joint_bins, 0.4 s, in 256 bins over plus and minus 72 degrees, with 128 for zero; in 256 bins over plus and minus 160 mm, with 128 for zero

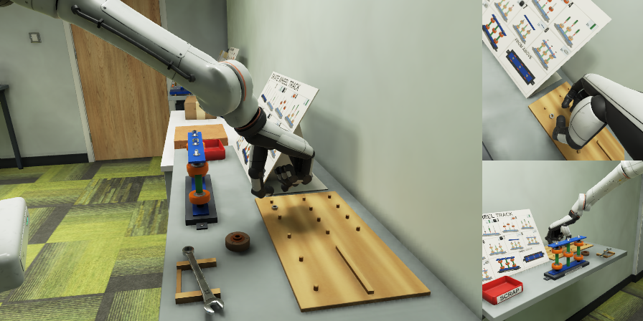R joints 25 26 96 31 32 -66, 706 -208 850, 3 0 -100, 100 5 3, 10, tips 25 44 154, 25 89 157, 9 62 105, -14 57 94, -31 55 84. Torso joints 406. Base. Camera 313 -785 1192, 43 83 -35, 88 -47 -2

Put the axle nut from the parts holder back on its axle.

128 130 129 132 126 124 19 128 128 128 128 128 128 128 128 128 128 128 128 128 128 128 128 128 128 128
